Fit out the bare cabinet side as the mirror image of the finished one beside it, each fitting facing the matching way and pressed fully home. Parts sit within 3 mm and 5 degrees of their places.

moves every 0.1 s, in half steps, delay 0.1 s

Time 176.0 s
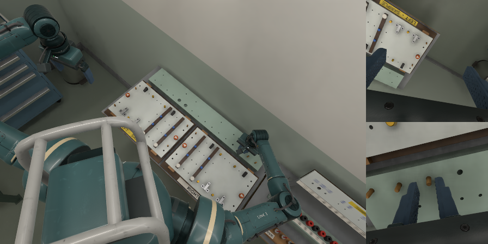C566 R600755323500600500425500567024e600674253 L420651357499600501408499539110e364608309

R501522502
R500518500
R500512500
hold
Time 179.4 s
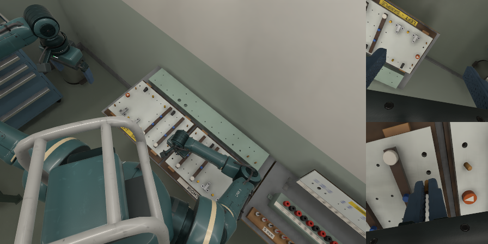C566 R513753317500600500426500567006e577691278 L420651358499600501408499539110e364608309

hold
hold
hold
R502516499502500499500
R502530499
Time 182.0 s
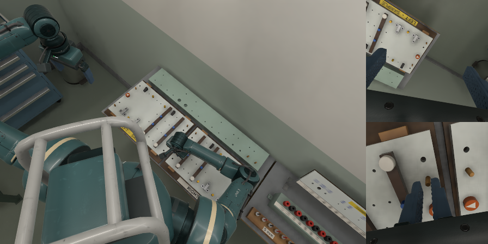C566 R513756316500600500425500567013e577692277 L420651357499600501408499539110e364608309

R500500500500500500486
hold
hold
hold
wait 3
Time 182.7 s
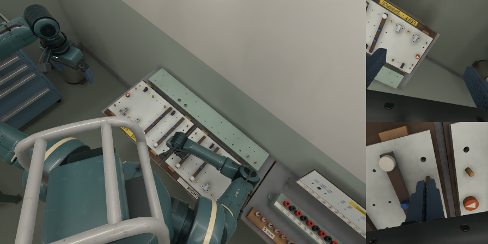C566 R513756316500600500425500567000e577692277 L420651357499600501408499539110e364608309

hold
R500504500
R500512500
R500518500
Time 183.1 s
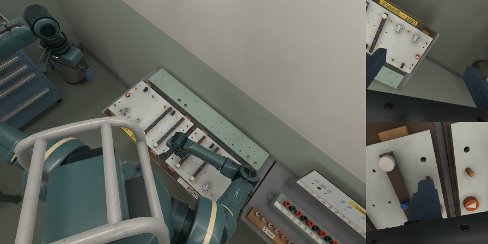C566 R513756316500600500425500567000e577692277 L420651357499600501408499539110e364608309

R500522500
R502528499
R502532496
R502528496
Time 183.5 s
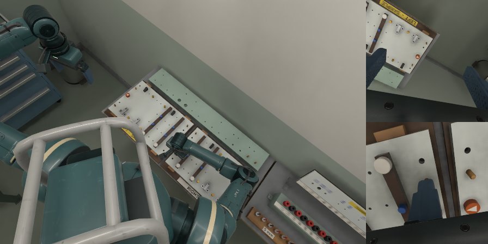C566 R513758317500600501425499567000e576693277 L420651357499600501408499539110e364608309

hold
hold
hold
R502508496
R502492496497500499524
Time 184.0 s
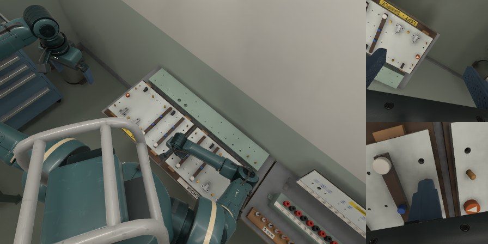C566 R513759317500600501425499567000e576693277 L420651357499600501408499539110e364608309

R506476498
R516464499
R550474499
R587490499
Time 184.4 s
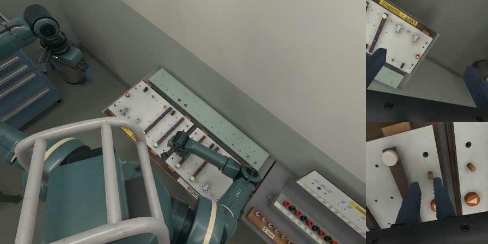C566 R518753317500600500425500567024e581689275 L420651357499600501408499539110e364608309

R605498498
R607500497
R607500497
R607502497
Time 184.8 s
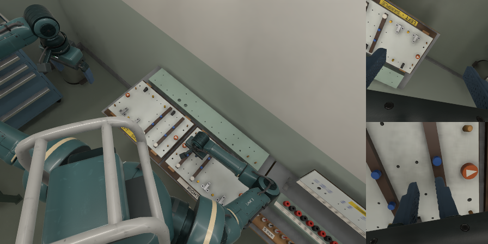C566 R541753316500600500425500566024e592682263 L420651357499600501408499539110e364608309

R610502498
R610500498
R607500497
R605500498
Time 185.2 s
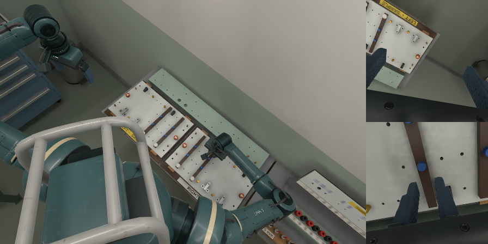C566 R562753316500600500425500567024e598677255 L420651357499600501408499539110e364608309

R607502497500500500500
R607502497
R607500497
R607500497
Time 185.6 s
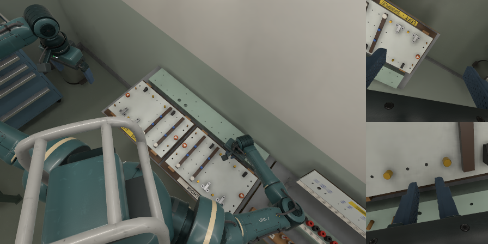C566 R585754316500600500425500566024e601673247 L420651357499600501408499539110e364608309

R598500498
R588500498
R567500498
R542500498
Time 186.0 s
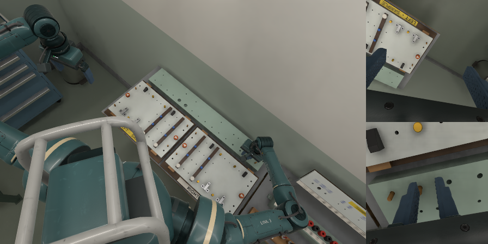C566 R606754315500600500425500567024e602671245 L420651357499600501408499539110e364608309

R520500501
hold
hold
hold
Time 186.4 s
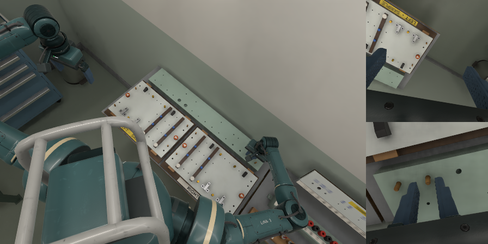C566 R610754315500600500425500566024e602671246 L420651357499600501408499539110e364608309

R500510500
R501520502
R499524503
R500522500
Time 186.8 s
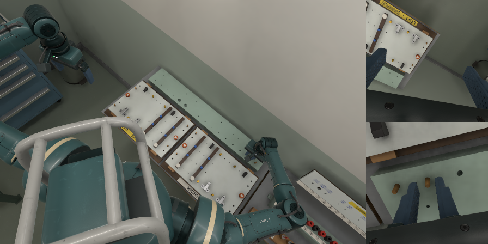C566 R610756316500600500425500567024e602672246 L420651357499600501408499539110e364608309

R500518500
R500514500
hold
hold
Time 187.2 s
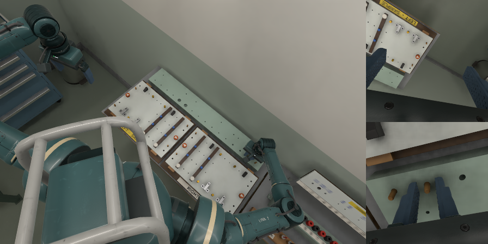C566 R609760316500600500425500567024e601674248 L420651358499600501408499539110e364608309

R500500500500500500476
hold
hold
hold
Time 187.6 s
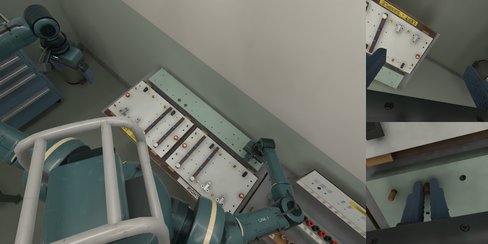C566 R610760316500600500425500567007e601674248 L420651357499600501408499539110e364608309

hold
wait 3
R500480500
R498460494
R487454467
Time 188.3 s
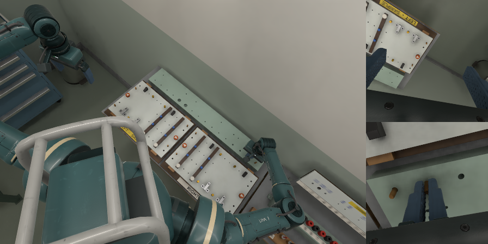C566 R609757316500600500425500566006e601673247 L420651358499600501408499539110e364608309

R473462439
R465478420
R461494411
R459502405
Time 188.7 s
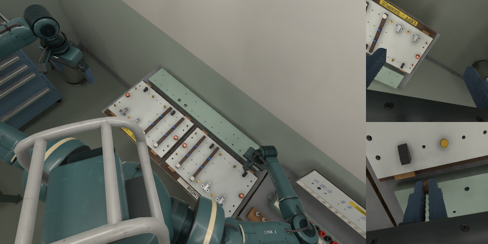C566 R604750302501600501425500567006e604667235 L420651357499600501408499539110e364608309

R459504405
R459502405
R459502405
R459502405
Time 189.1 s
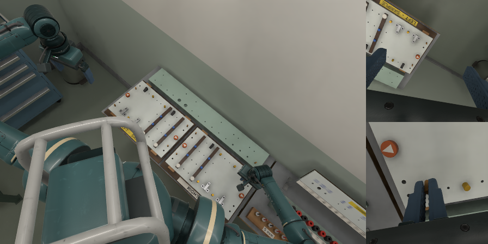C566 R595751281500600501425500567006e604659218 L420651357499600501408499539110e364608309

R458502407
R458500407
R460502406
R463504414
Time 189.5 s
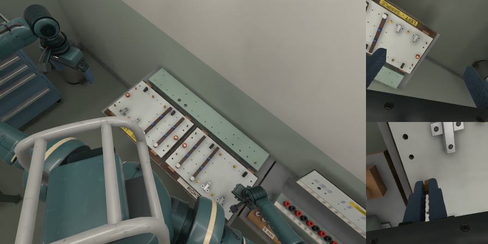C566 R585751258500600500426500567006e599646203 L420651357499600501408499539110e364608309

R468506428
R479514451
R489520473
R496514491
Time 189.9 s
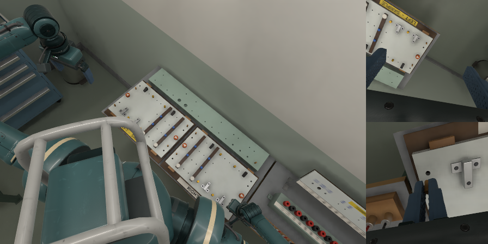C566 R580753247500600500426500567006e597642200 L420651357499600501408499539110e364608309

hold
R500500500
hold
R500502500
R501512504
R501520509
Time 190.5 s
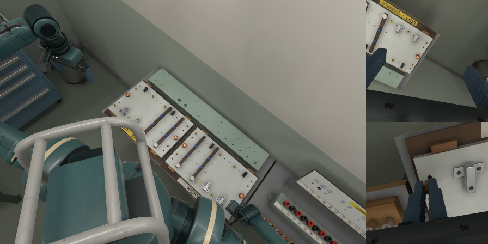C566 R579754246500600500426500567006e598642200 L420651357499600501408499539110e364608309

R500518507
R499512503
R500510500
R500512500
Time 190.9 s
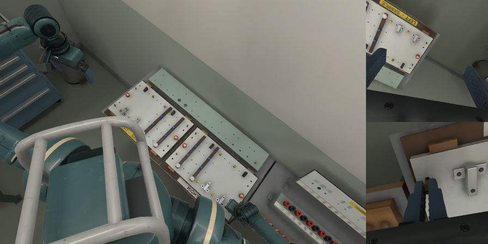C566 R579758248500600500426500567006e599646202 L420651357499600501408499539110e364608309

R500512500
R500510500
R500508500
R500510500
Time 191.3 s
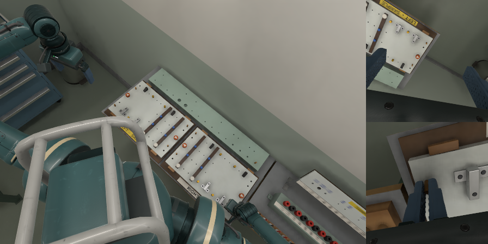C566 R579760248500600500426500567006e599648203 L420651358499600501408499539110e364608309

hold
R500506500500498500500
hold
R500504500500500500500
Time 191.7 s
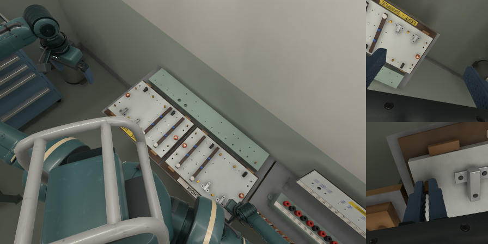C566 R579760248500600500425500566006e600648204 L420651357499600501408499539110e364608309

hold
R500504500500500500515
R500504500500500500507
hold
hold
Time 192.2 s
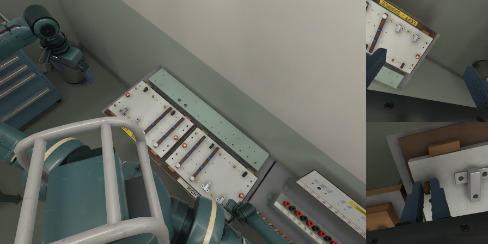C566 R579761248500600500425500566013e600648204 L420651357499600501408499539110e364608309

R500498500
R501486497
R501472497
R499472498
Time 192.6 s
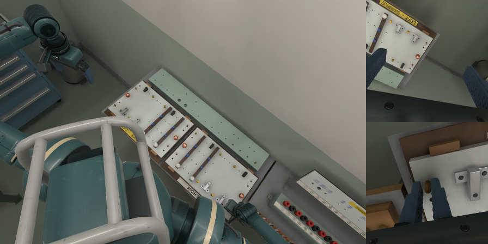C566 R579759247500600500425500566013e599647203 L420651358499600501408499539110e364608309

R500480500
hold
R500498500
hold
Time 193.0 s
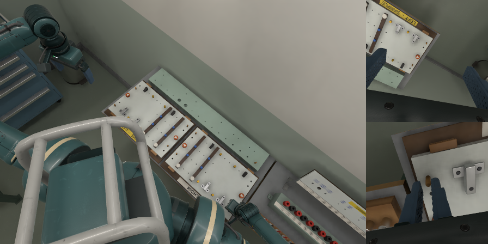C566 R579755247500600500425500566013e598644201 L420651357499600501408499539110e364608309

R499500498500500500486
hold
R500500500
hold
R501504502
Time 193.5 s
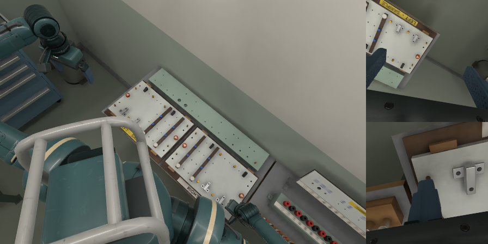C566 R579755247500600500425500566000e598644201 L420651357499600501408499539110e364608309

R501512502
R500518500
R499518498
R502522496
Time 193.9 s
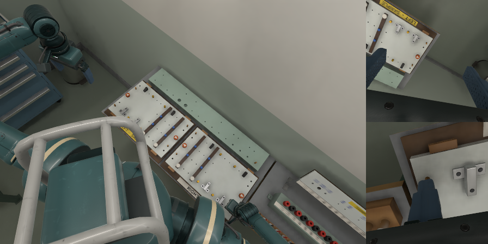C566 R579757248500600501425500566000e599645202 L420651357499600501408499539110e364608309

R504526495
R502522496
hold
hold
R501504497
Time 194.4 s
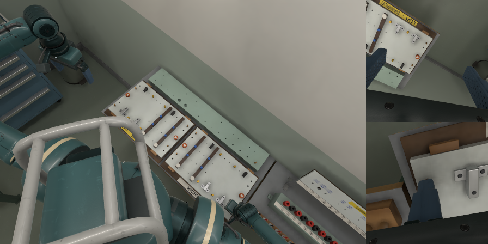C566 R580758247501600501425500566000e599646202 L420651357499600501408499539110e364608309

R501492497498500501524
R502476503e493490486
R509466516
R528476544
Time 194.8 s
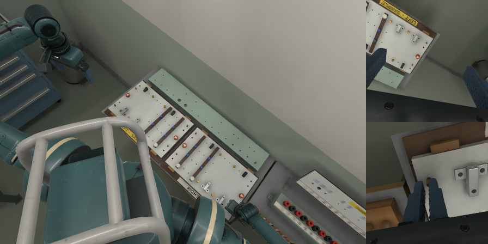C566 R580755248500600500425500566016e598644200 L420651357499600501408499539110e364608309

R547492572
R557500587
R558500589
R558500589
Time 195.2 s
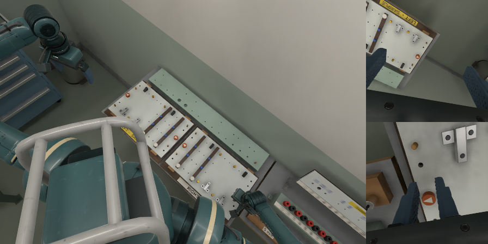C566 R589753261500600500425500566024e600649205 L420651358499600501408499539110e364608309

R558500589
R558500589500502500500
R557500587
R557500587e507532568
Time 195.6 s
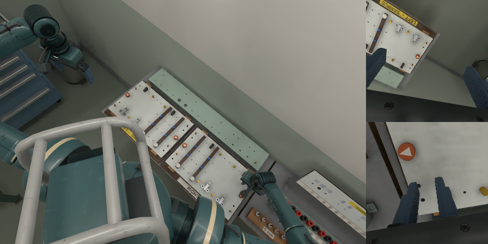C566 R601754280500600500425500567024e603659216 L420651357499600501408499539110e364608309

R559500586
R555500581
R546502570
R533500552
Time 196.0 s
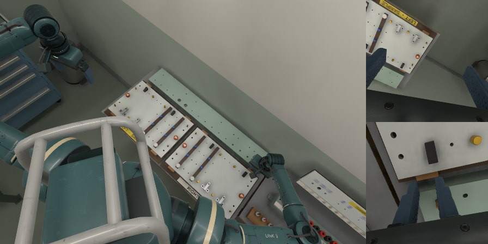C566 R613754299500600500425500567024e604666232 L420651358499600501408499539110e364608309

R523500533
R511500517
R503500505
hold
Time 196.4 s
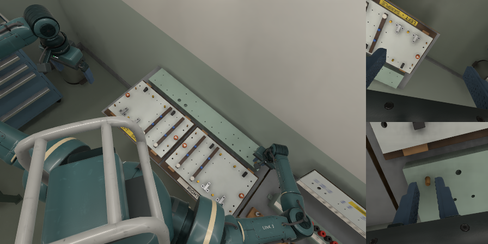C566 R619754307500600500426500567024e603669240 L420651358499600501408499539110e364608309

hold
R501510502
R501520502
R500524500
R502522499
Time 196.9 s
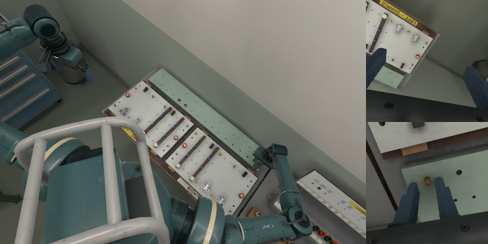C566 R619756307500600500425500567024e603670241 L420651357499600501408499539110e364608309

R500518500
R500514500
hold
hold
